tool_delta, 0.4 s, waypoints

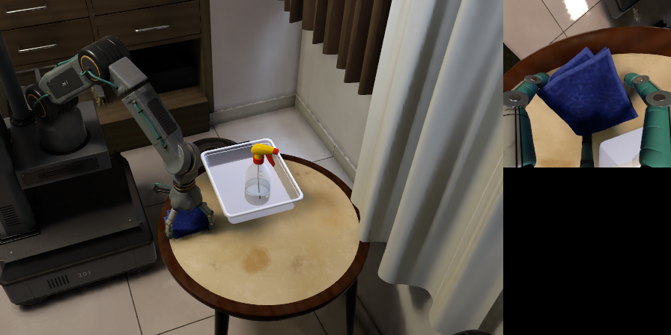R -167 1165 995, 0 100 0, 67 0 74, 122, tips 0 -69 147, 60 34 147, -60 34 147. Camera 1666, 1 69 73, 100 -2 0

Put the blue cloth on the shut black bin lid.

R500500502500500500472t500510500i486492500m516491500
